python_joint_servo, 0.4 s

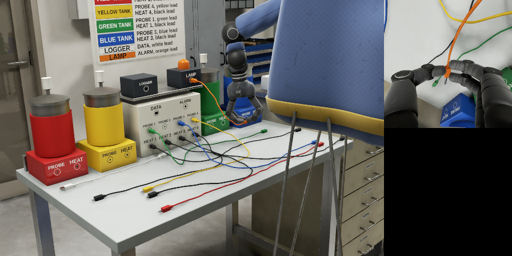R joints 86 60 -114 93 -70 -7 100, 681 -570 78, -8 -12 -99, 92 37 -12, 5, tips 0 -16 159, 15 11 159, -15 13 160. Torso joints 865. Base. Camera -270 896 575, 62 -73 -28, -77 -64 -3
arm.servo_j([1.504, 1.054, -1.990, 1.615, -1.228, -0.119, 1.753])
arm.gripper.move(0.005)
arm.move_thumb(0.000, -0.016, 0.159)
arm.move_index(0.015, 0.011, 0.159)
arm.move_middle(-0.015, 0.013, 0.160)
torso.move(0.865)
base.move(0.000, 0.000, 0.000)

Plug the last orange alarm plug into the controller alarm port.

arm.servo_j([1.575, 1.035, -2.027, 1.764, -1.323, -0.199, 1.676])
arm.gripper.move(0.000)
arm.move_thumb(0.000, -0.009, 0.154)
arm.move_index(0.015, 0.007, 0.157)
arm.move_middle(-0.015, 0.007, 0.157)
torso.move(0.864)
